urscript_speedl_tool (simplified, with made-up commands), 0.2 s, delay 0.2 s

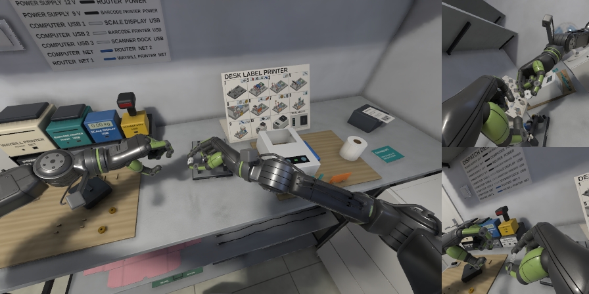R -78 366 333, -90 44 -3, -16 -25 95, 7, tips 15 31 124, 15 61 125, 7 45 63, -10 43 56, -22 42 51. L -145 368 326, 61 74 29, -64 67 -37, 17, tips 17 -24 107, 17 -69 107, 6 -43 74, -10 -40 66, -21 -39 59. Base. Head 0 44. Camera 1381, 0 69 72, 100 0 0

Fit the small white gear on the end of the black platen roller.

right: speedl(in_tool([-0.072, 0.096, -0.098, -0.10, -0.58, -0.24]), a=5)
right: rq_move(255)
right: set_thumb([0.000, 0.000, 0.000])
right: set_index([0.000, 0.000, 0.000])
right: set_middle([0.000, 0.000, 0.000])
right: set_ring([0.000, 0.000, 0.000])
right: set_little([0.000, 0.000, 0.000])
left: speedl(in_tool([-0.093, 0.020, -0.029, -0.27, -0.23, -0.56]), a=5)
left: rq_move(209)
left: set_thumb([0.000, 0.000, 0.000])
left: set_index([0.000, 0.000, 0.000])
left: set_middle([0.000, 0.000, 0.000])
left: set_ring([0.000, 0.000, 0.000])
left: set_little([0.000, 0.000, 0.000])
set_base([0.000, 0.000, 0.00])
set_head([0.00, 0.00])
